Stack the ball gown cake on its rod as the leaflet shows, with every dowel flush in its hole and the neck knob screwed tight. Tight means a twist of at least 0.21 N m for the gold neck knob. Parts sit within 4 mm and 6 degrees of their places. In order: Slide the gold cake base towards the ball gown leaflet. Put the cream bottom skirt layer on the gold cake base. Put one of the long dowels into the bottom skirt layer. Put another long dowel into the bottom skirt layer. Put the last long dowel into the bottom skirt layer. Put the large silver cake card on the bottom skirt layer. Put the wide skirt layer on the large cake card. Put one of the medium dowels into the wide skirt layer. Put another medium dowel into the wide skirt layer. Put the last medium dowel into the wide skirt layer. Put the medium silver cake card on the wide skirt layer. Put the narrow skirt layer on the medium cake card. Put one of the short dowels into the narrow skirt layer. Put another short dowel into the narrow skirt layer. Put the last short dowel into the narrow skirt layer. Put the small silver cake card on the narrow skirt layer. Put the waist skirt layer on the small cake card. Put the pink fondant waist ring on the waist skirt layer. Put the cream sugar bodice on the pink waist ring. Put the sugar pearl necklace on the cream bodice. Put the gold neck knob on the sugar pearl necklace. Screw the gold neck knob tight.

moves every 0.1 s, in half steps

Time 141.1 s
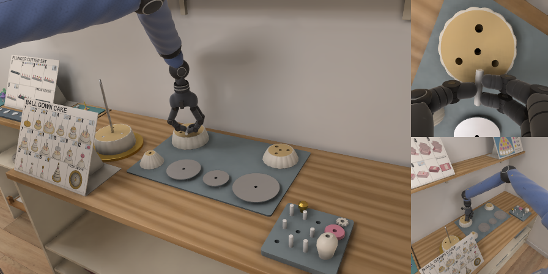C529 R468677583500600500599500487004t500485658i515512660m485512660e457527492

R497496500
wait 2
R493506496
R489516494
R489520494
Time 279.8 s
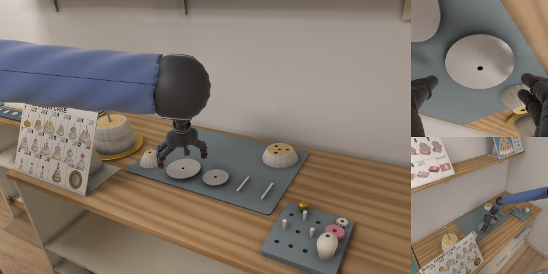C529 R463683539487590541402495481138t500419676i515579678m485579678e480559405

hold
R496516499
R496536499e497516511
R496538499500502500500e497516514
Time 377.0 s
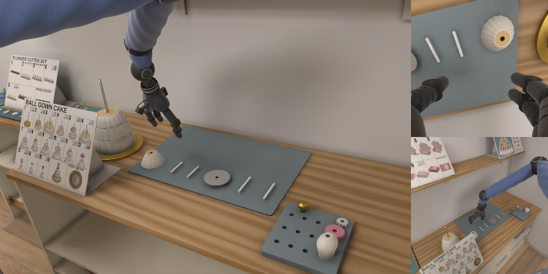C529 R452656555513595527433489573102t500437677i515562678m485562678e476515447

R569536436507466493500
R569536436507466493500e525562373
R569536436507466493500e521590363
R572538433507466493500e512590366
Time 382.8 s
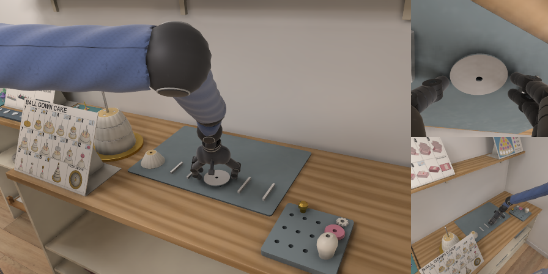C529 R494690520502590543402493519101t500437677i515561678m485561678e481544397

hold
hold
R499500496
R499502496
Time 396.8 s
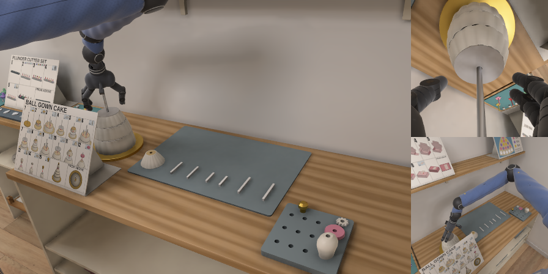C529 R387645600486590541402494480108t500434677i515565678m485564678e461526487

R511470445t500514500i500490500m500490500
R527468424494490497500t500504500i500498500m500497500
R541480419490478496500t500514499i500489500m500489500e529470435
R551498426486470494500t500495500i500502500m500502500e522476448
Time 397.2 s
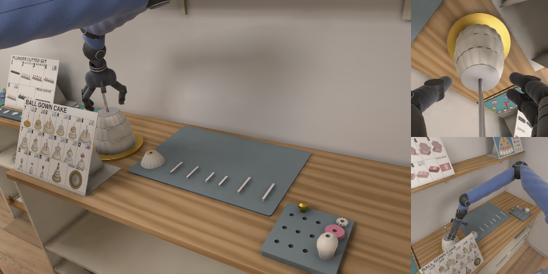C529 R392640586485591537404495473091t500444677i515558678m485557678e467521475

R555516439485466493500t500494500e516488462
R557530450485464493500e509496478
R560540456486466491500e504498487
R561542460487466490500e500500497
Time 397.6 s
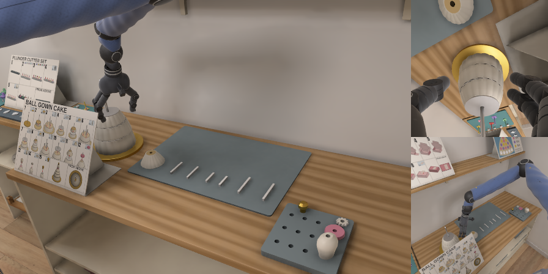C529 R404645575482595525412496453099t500439677i515560678m485560678e470518468

R560544461487466487500e500498500
R561546463487468487500e496500510
R559548466490468487500
R556552468490466487500
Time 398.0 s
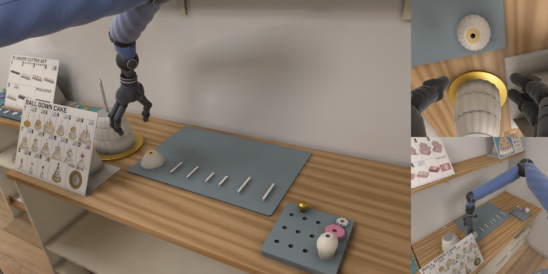C529 R419657566485598512428498430100t500438677i515560678m485560678e470518468

R553556468490468484500
R547558474492472486500e500538511
R539562477495476489500e503552506
R527558482497486491500
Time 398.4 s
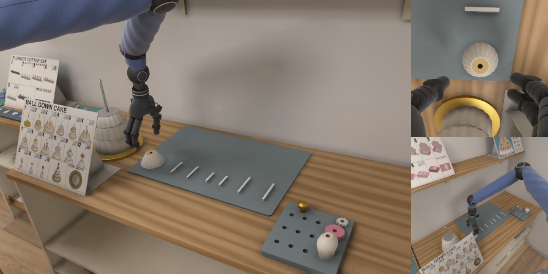C529 R430670560492600504445499416100t500438677i515561678m485560678e469525471

R511542492
R501522496
hold
R496498499500500500500
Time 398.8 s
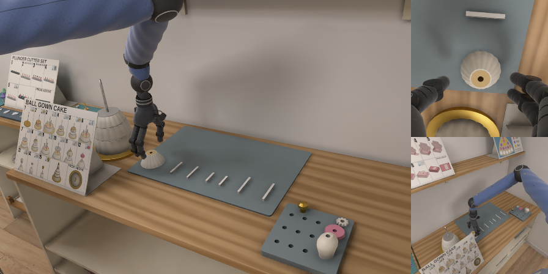C529 R432677559494600504447500415100t500438677i515561678m485560678e469528472

hold
R497500500
R496516499
R493536498
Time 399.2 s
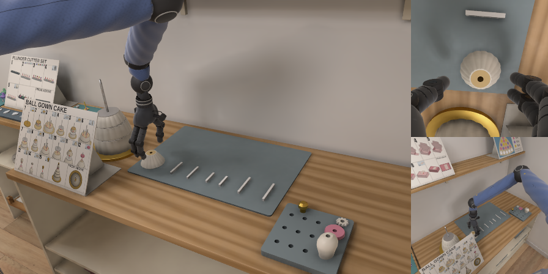C529 R432678558493600504447500415100t500438677i515561678m485560678e469529472

R493546498
R494542500e499546504
R496536499e503554492
R497530500e502544493
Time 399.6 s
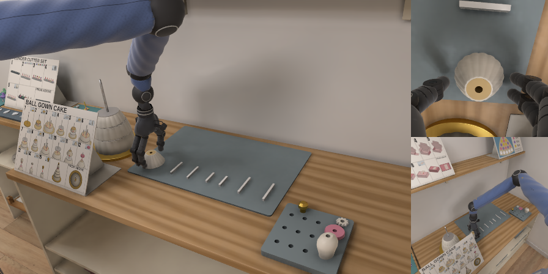C529 R431688558493600503447499415100t500438677i515561678m485560678e469538473

R499516499e500526497
R497502500
hold
hold
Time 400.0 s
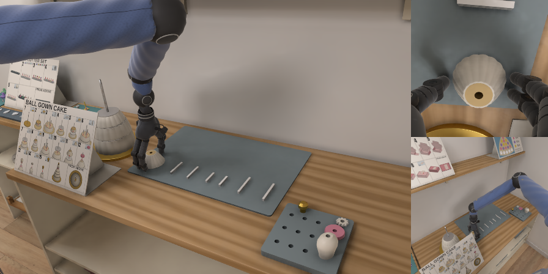C529 R431690558493600504447499415100t500438677i515561678m485560678e469541473

Rt500506500i500496500m500496500
Rt500507500i500495500m500495500
Rt500505500m500495500
Ri500495500m500495500
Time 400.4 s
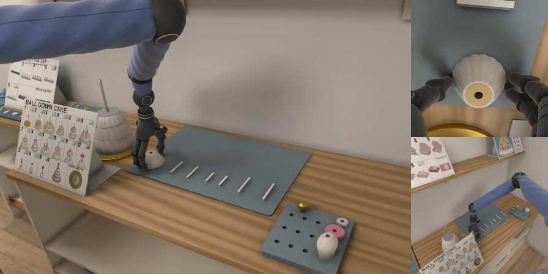C529 R431690558493600504447499415090t500444677i515558678m485556678e469541473

Ri500495500m500495500
Rt500501500i500495500m500495500
Rt500504500i500495500m500495500
Rt500504500i500495500m500495500
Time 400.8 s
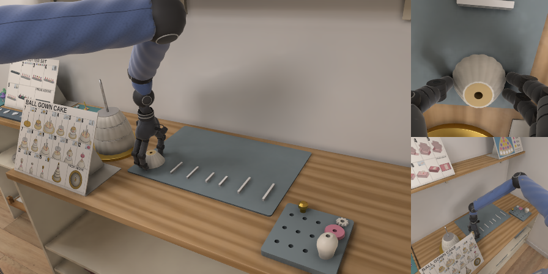C529 R431690558493600504447500415084t500446677i515553678m485550678e469541473

Rt500504500i500495500m500495500
Rt500499500i500495500m500495500
Ri500495500m500501500
Ri500495500m500501500
Rt500501500i500499500m500499500
Rt500504500i500498500m500496500
Rt500506500i500497500m500495500
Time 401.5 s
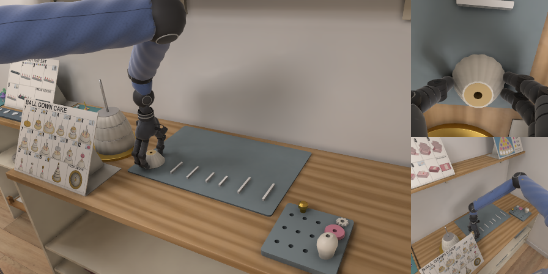C529 R431690558493600504447500415080t500446677i515548678m485548678e469541472

Ri500496500
R496498499i500495500
R489498489m500496500
R481498474t500505499
R471498459t500506499
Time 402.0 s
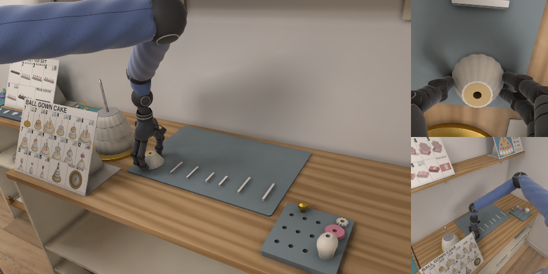C529 R430690556493600504447500415077t500447677i515546678m485545678e469541471

R467498449
R464498446i500498500e512500472
R463498444
R463498444t500507500i500497500m500497500
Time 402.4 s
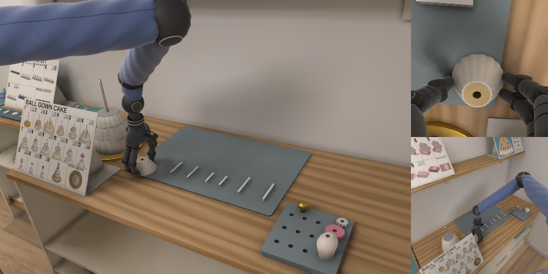C529 R423690545494600504447500415075t500447676i515546678m485544678e472541465

R463500444
R463500444
R463500444t500507500e509504475
R463500444e506502480
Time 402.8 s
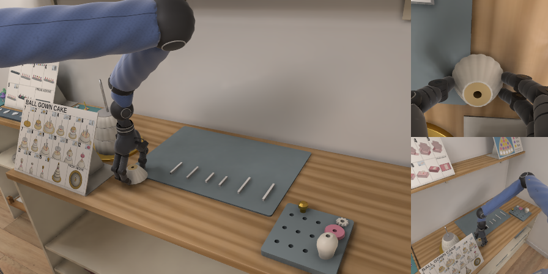C529 R416690533494600504447501415074t500448676i515545678m485544678e474542459

R464500446i500497499m500497499
R463500447t500506499i500496499m500495499
R463498447i500496499
R463498447t500505500i500496500m500496500e511530459
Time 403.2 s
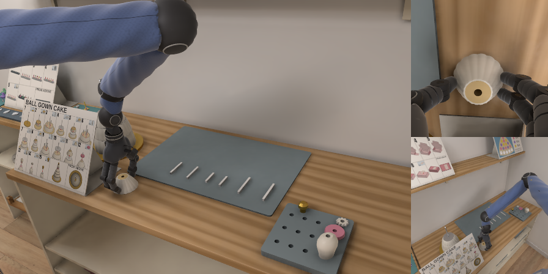C529 R408690522494600504447500415068t500452676i515543678m485542678e476543454

R465498450e511538453
R471500456t500506500
R478500466m500497500
R486500483
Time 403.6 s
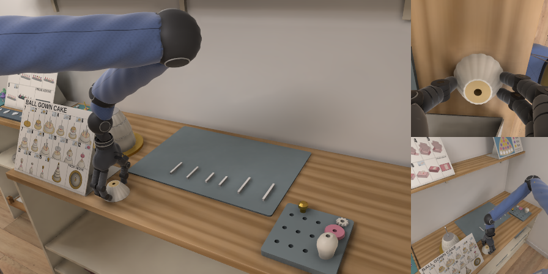C529 R403690513494600504447500415067t500452677i515542678m485541678e477548448

hold
hold
hold
R489500486
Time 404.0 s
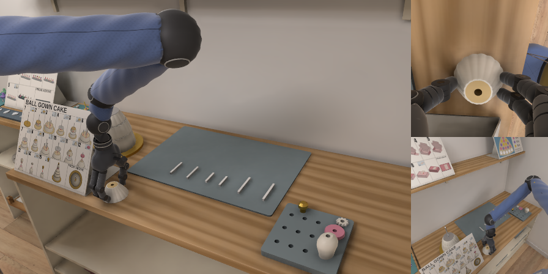C529 R402690512494600504447500415067t500453677i515542678m485541678e477548447

R479500470
R474500461
R471500459
R472500460e502508484
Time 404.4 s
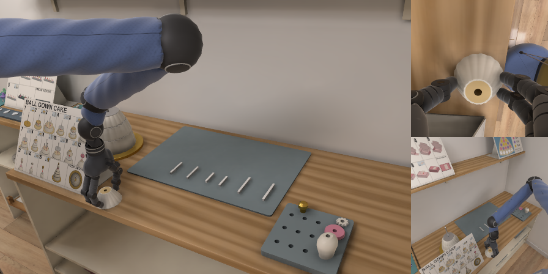C529 R398690505494600504447500415067t500452677i515542678m485541678e478550445

R476500467e504504485
R485500481e500504492
Re502502493
hold
R497500500
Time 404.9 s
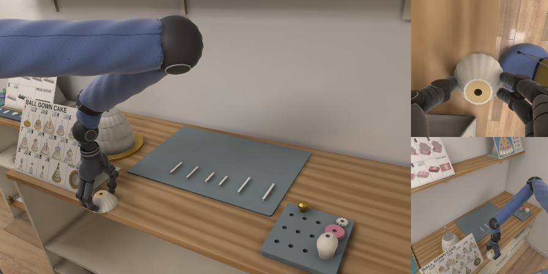C529 R395690500494600504447500415067t500453677i515542678m485541678e478550444

Rt500504500
Rt500501500i500499500m500499500
Rt500499500i500501500m500501500
Rt500498500i500502500m500502500
R497500500t500497500i500504500m500504500
Rt500496500i500505500m500505500
Rt500488500i500513500m500515500
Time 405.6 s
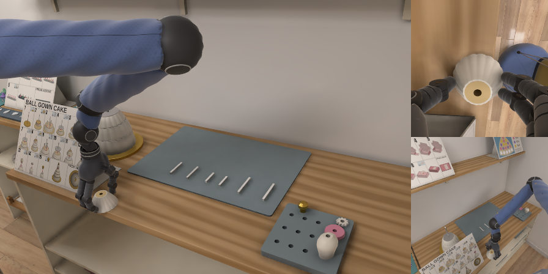C529 R395690500494600504447500415074t500449677i515546678m485544678e478551444

Rt500483500i500516500m500518500
Rt500490500i500513500
Rt500497500
hold
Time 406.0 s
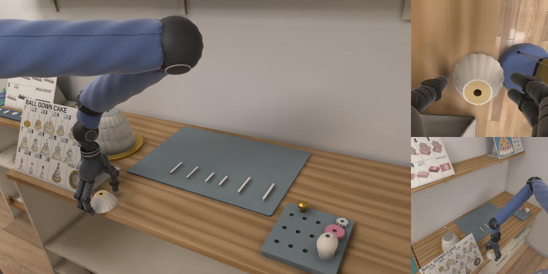C529 R395690500494600504447500415104t500435677i515562678m485562678e478551444

Rt500501500
R497498500503500500500t500501500
R496500496508500500500
R494504491517500500500
R495506489527498499500
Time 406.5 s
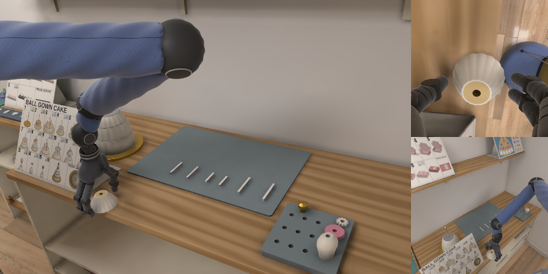C529 R395691500493599510447505415103t500436677i515562678m485562678e479552438

R495506489531498500500
R496506490531498500500
R499506493530498499500
R499504496523498500500e497514408
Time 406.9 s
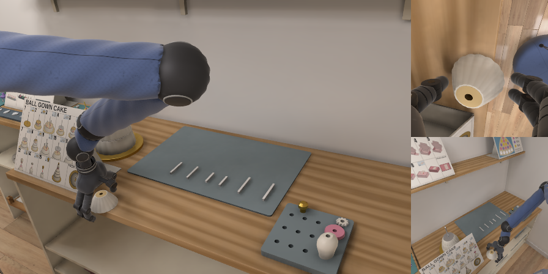C529 R394693498493596528449521417103t500436677i515562678m485562678e480558416

R499502499516500499500
R499500501508500500500
hold
hold
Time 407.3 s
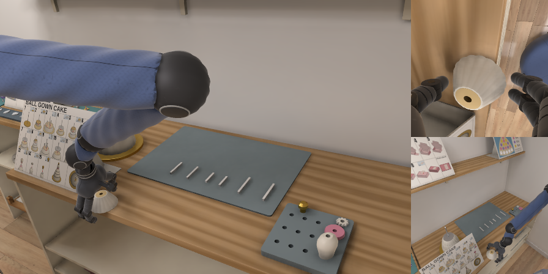C529 R394693499493593536449528419103t500436677i515562678m485562678e480559409

hold
R497496497t500505500i500495500m500495500
R499496499
R499496499i500495500m500495500
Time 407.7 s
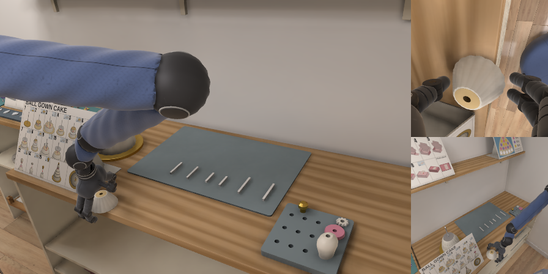C529 R394693498493593537449528419098t500439677i515560678m485560678e480559408

Rt500502500i500495500m500495500
Ri500495500m500495500
Rt500502500i500495500m500495500
Rt500503500i500495500m500495500
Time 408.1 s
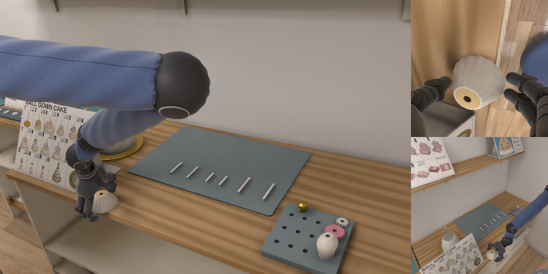C529 R395693498493593537449528419089t500442677i515553678m485553678e480559408

Rt500504500i500495500m500495500
Rt500504500i500495500m500495500
Rt500505500i500495500m500500499
Rt500499500i500495500m500501500
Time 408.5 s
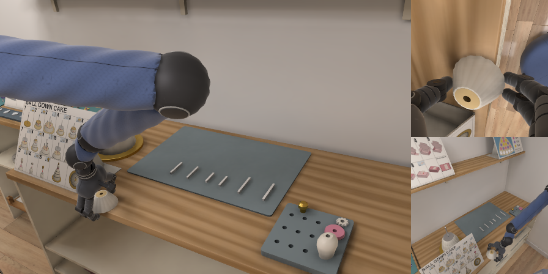C529 R395693498493593537449528419082t500445677i515548678m485550678e480559408

Rt500502500i500498500m500498500
R497494500t500509500i500494500m500493500
R497490500t500516499i500491499m500488499
R497488500t500516499i500489499m500488499
R497488500t500516498i500488499m500485499
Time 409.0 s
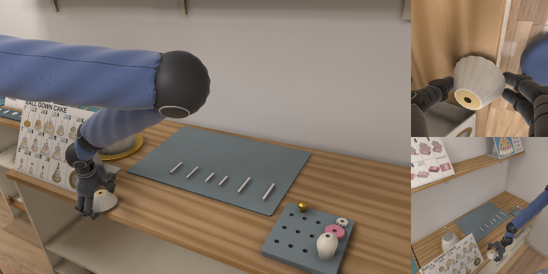C529 R395692498493593537449528419077t500448677i515545678m485550678e480559408

Rt500516498i500488499m500484499
R499494499m500484498
hold
hold
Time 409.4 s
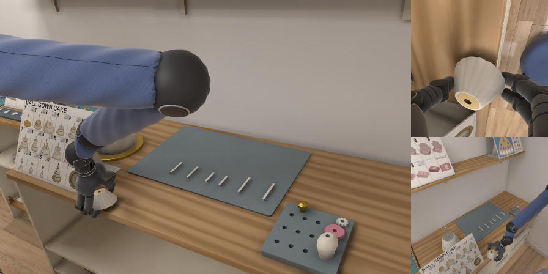C529 R395691498493593537449528419073t500449677i515541678m485548678e480558407

R497494500
R497490500i500494499
R496488499
R496488499
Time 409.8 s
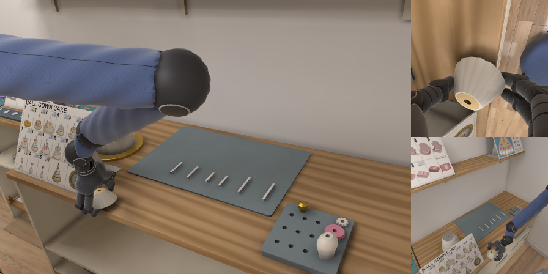C529 R395690498493593537449528419072t500450677i515540678m485548678e480558407

R497490500
hold
hold
hold
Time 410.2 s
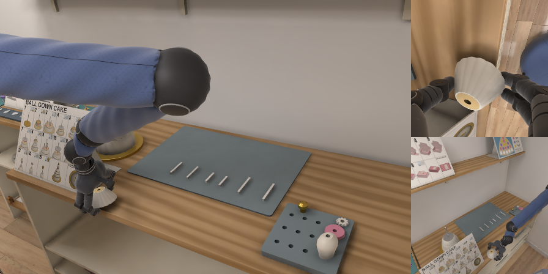C529 R395689498493593537449528419072t500450677i515540678m485548678e480557407

R500488506
R505478511
R514476523504500501500
R521480536506500503500
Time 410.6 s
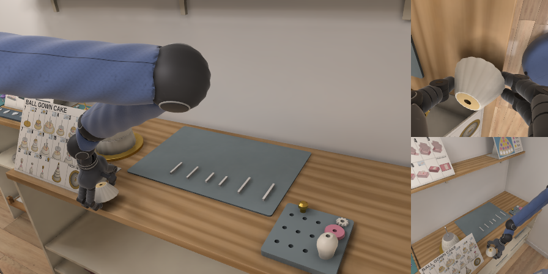C529 R397686502492592538449529419072t500450677i515540678m485548678e480555406

R530484546507500507500
R536486554508500509500e500486483
R539488557510500507500e502486487
R539488557510500507500e502490487
